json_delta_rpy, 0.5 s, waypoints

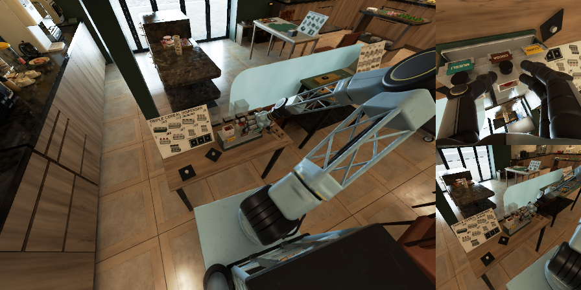R 614 -242 200, 41 38 -83, -10 92 38, 46, tips 0 -36 176, 30 33 178, 0 33 178, -30 125 157. Base. Camera 11 181 937, 57 -18 -80, -30 -96 0

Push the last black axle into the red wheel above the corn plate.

{"arm": {"position": {"x": 20.8, "y": -64.0, "z": 15.2}, "rotation": {"roll": -1.2, "pitch": 1.9, "yaw": -19.5}, "grip": 0.31, "thumb": {"thumb_x": 0.0, "thumb_y": -0.8, "thumb_z": 0.0}, "index": {"index_x": 0.0, "index_y": 1.1, "index_z": 0.5}, "middle": {"middle_x": 0.0, "middle_y": -0.1, "middle_z": 0.1}, "ring": {"ring_x": 0.0, "ring_y": -0.1, "ring_z": 0.1}}}
